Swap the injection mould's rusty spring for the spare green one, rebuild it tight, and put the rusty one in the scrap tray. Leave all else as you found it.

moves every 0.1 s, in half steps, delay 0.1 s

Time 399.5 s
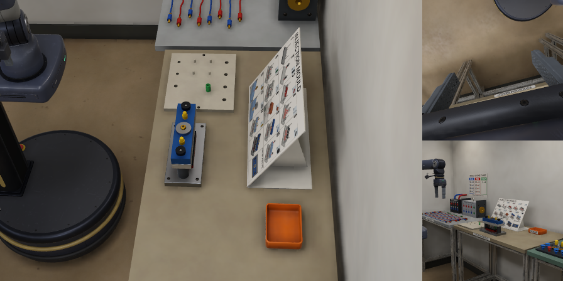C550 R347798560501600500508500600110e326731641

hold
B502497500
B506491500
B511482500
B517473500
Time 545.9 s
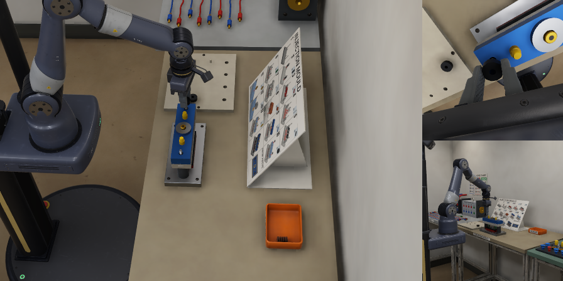C550 R468844578500600500474500403027e399737571

hold
R499502499
R499506499
R499508499
R499506499
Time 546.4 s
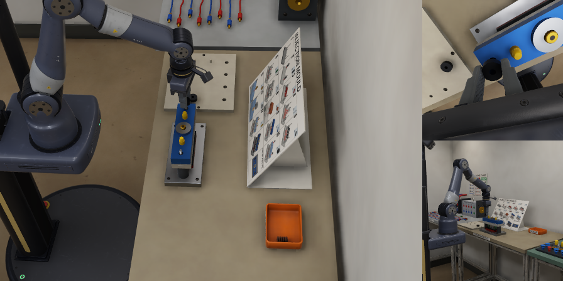C550 R468845578500600500474500403027e399738571

R499506499
R499504499
hold
hold
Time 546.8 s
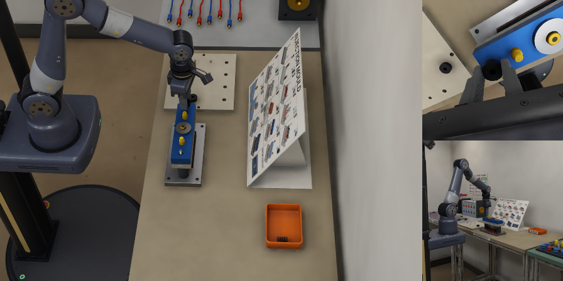C550 R468846578500600500474500403027e400738571

R497504500
R497508500
R500508500
R500508500
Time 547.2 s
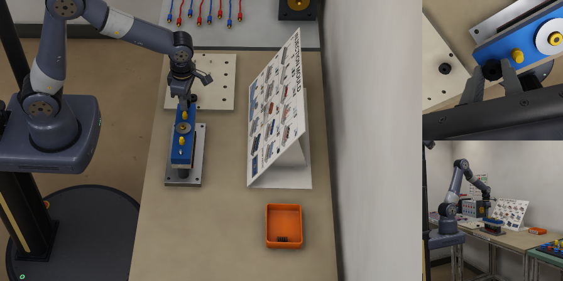C550 R468848578500600500474500403027e401738572

hold
R499502501500506500500
R499502501501546499500
R499502501501588499500
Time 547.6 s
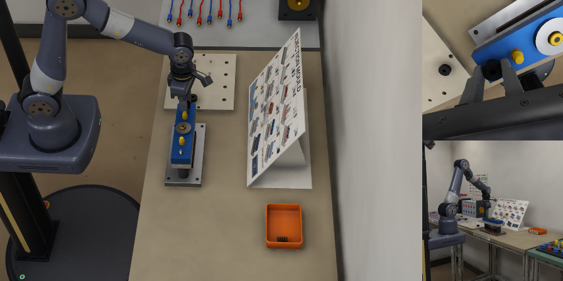C550 R468848578500600500468500405027e401738571

R499502501500608500500
R499502501500610500500
R499502501499612499500
R499502501499612499500
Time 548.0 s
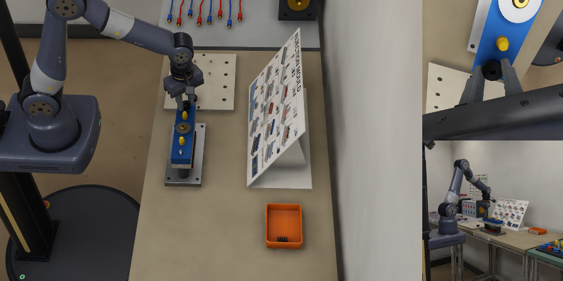C550 R468848578500600500406500465027e401738571

R499502501500612500500
R499504501501612499500
R499504501501612499500
R499502501500610500500
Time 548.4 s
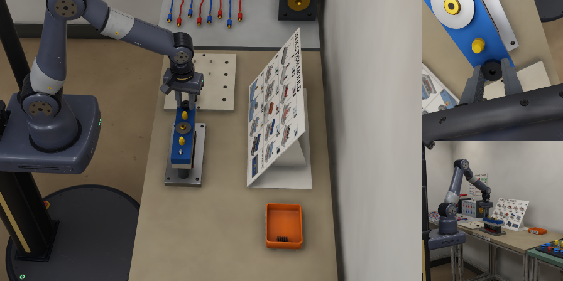C550 R468848578500600500412500547027e401738571

R499502501500612500500
R499504501501612499500
R499504501500612500500
R499504501500612500500
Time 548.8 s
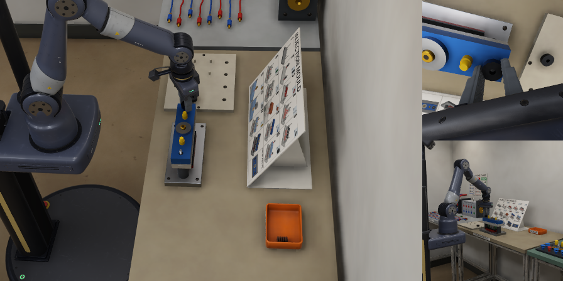C550 R468848578500600501465499594027e401738571

R499504501499612499500
R499504501499612499500
R499504501499614499500
R499504501500612500500
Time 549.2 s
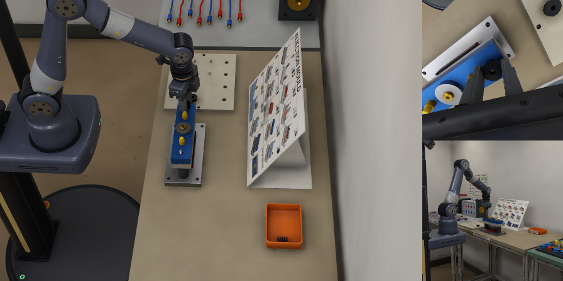C550 R468848578500600500556500583027e401738571

R499504501500612500500
R499504501499612499500
R499504501499612499500
R499504501500612500500
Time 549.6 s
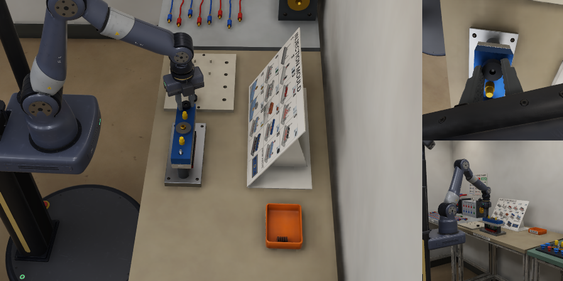C550 R468848578500600500599500514027e401738571

R499504501501612499500
R499504501500610497500
R499504501500610500500
R499504501500604500500
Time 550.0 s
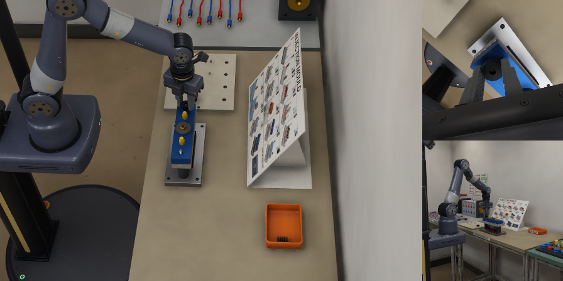C550 R468848578500600500577500436027e401738571

R499502501500566500500
R499502501500524500500
hold
hold
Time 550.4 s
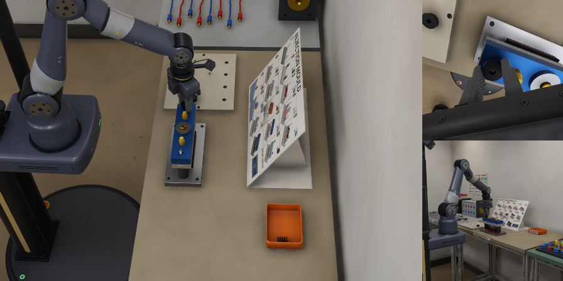C550 R468848578500600500556500417027e401738571

R499498499
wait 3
R500500500500500500510
R500500500500500500507
hold
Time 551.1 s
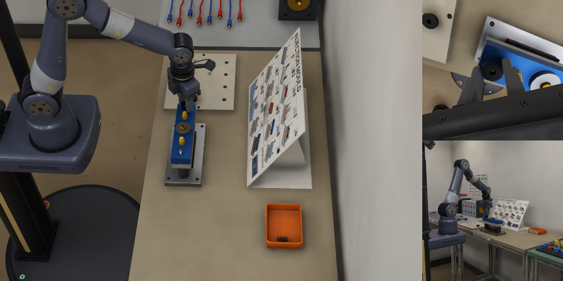C550 R468848578500600500555501417034e401738571

hold
R497498500500496500500
R497500500500462500500
R497502500500420500500
R500502500500398500500
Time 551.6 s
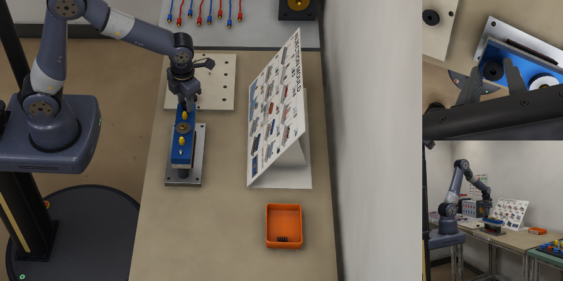C550 R468848578500600500571500430034e401738572

R500500500500390500500
R499500499500388500500
R499498499500388500500
R499498499500390500500
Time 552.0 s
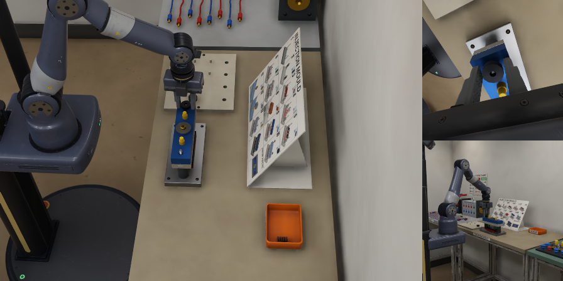C550 R468849578500600500600500505034e401738572

R499498499501390501500
R499500499501390501500
R499500499500390500500
R499500499500390500500
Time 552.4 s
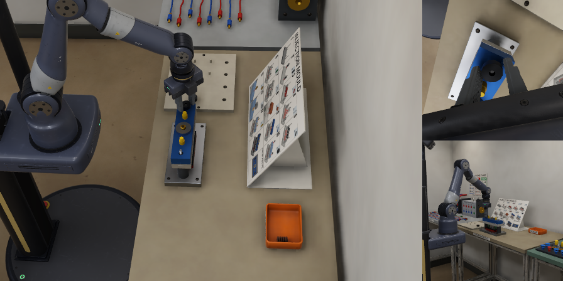C550 R468849578500600501563499578034e401738572

R499498499500390500500
R499498499500390500500
R497498500500390500500
R497500500500390500500
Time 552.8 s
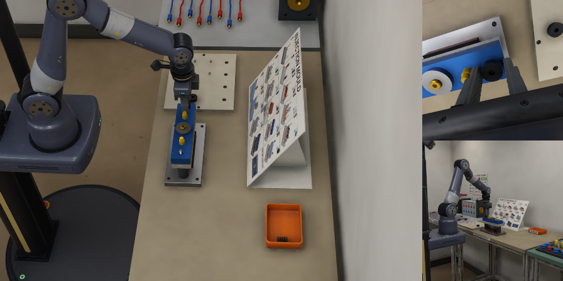C550 R468848578500600501485500599034e401738571

R499500499500390500500
R499498499499390501500
R500498500499390501500
R500498500500390500500
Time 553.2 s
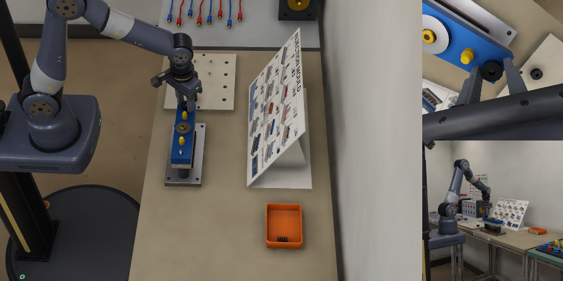C550 R468848578500600500417500555034e401738572

R499500499500388500500
R499500499500388500500
R499498499500390500500
R499498499500390500500
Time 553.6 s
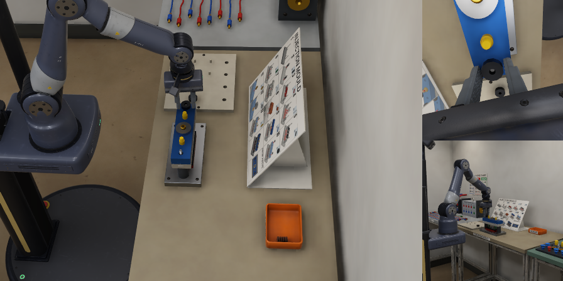C550 R468848578500600500403500475034e401738572

R499498499500390500500
R499500499500390500500
R499500499500392500500
R499498499500428500500
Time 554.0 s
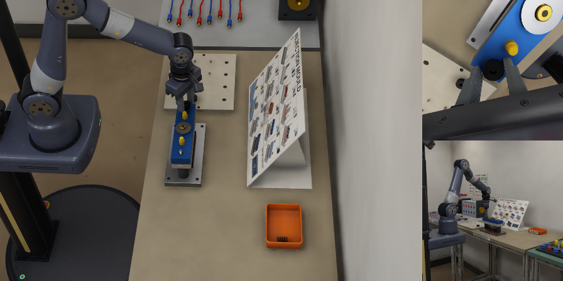C550 R468848578500600500445501416034e401738572

R499498499500470500500
hold
R499500499500500500488
hold
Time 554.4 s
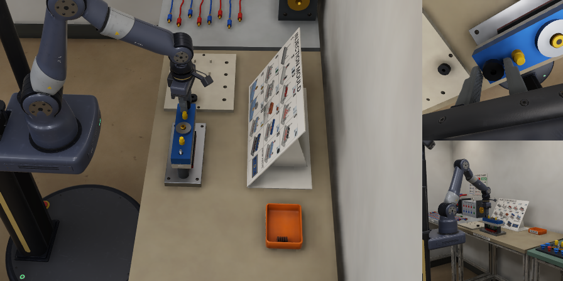C550 R468848578500600500475500403034e401738572

hold
hold
R499498501500504500500
R499498501500538500500
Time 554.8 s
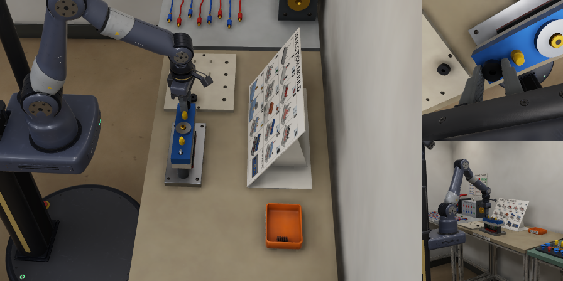C550 R468848578500600500475500403027e401738572

R499498501500582500490
R499500501500606500500
R499500501500610500500
R499500501500610500500
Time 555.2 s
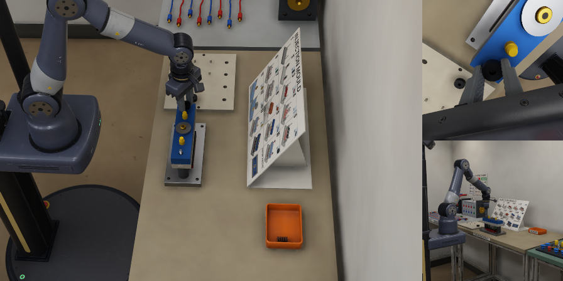C550 R468848578500600500431500428027e401738572

R499500501501614499500
R499500501501612499500
R499500501500612500500
R499500501499612499500
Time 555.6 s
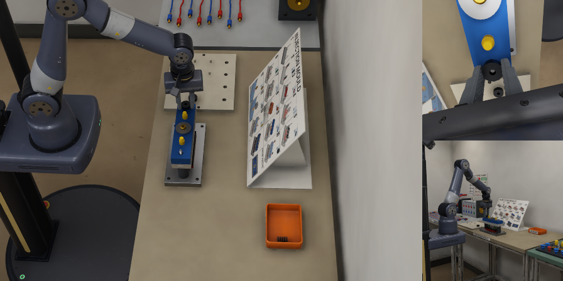C550 R468848578500600501401500513027e402738571

R499500501499612499500
R499500501500612500500
R499500501501612499500
R499500501500612497500
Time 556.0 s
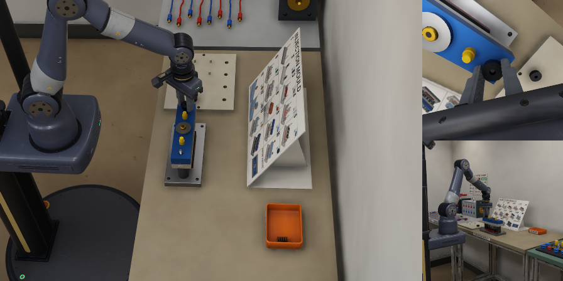C550 R468848578500600500443500582027e402738571

R499500501499612499500
R499500501499612499500
R499500501499612499500
R499500501499612499500
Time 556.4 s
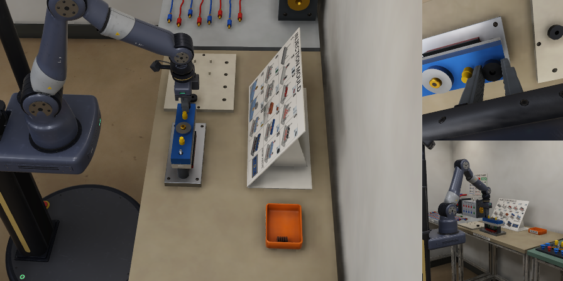C550 R468849578500600500523500597027e402738571

R499500501499612499500
R499500501499612499500
R499500501500612500500
R499500501500612500500
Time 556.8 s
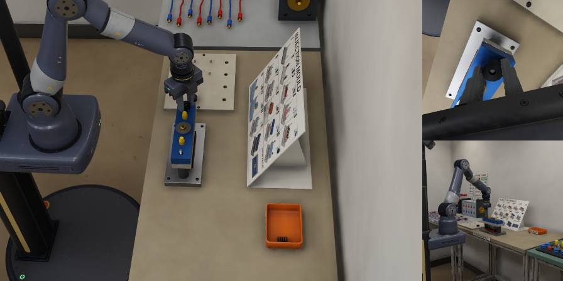C550 R468849578500600500588500548027e402738571

R499500501499612499500
R499500501499612499500
R499500501500614500500
R499500501501614499500
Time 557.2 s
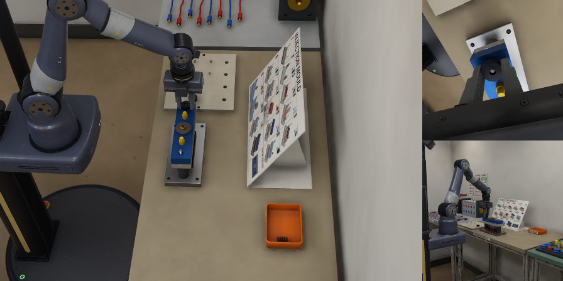C550 R468849578500600500597500478027e402738572

R499500501499608499500
R499500501500574500500
R499500501500528500500
R499500501499508499500
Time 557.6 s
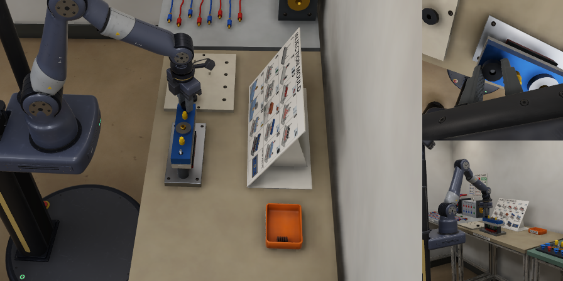C550 R468849578500600500558501419027e402739571

hold
hold
R499500499500500500500
hold
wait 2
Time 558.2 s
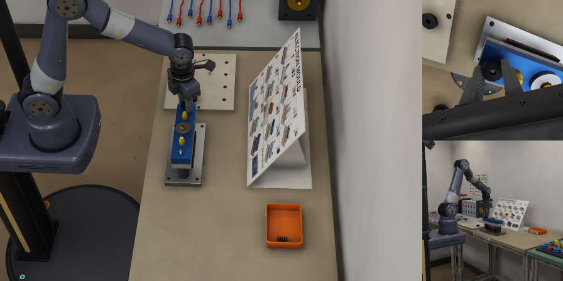C550 R468849578500600500555500417027e402739571

R499498501500500500510
R499498501500500500507
R499500499
R499500499500470500500
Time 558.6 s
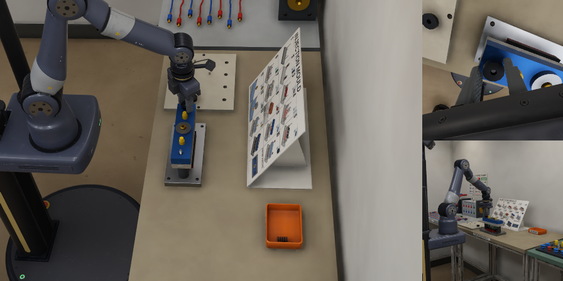C550 R468849578500600500555500417034e402739572

R500500500500426500500
R500498500501400499500
R499498499501390499500
R499498499500390500500
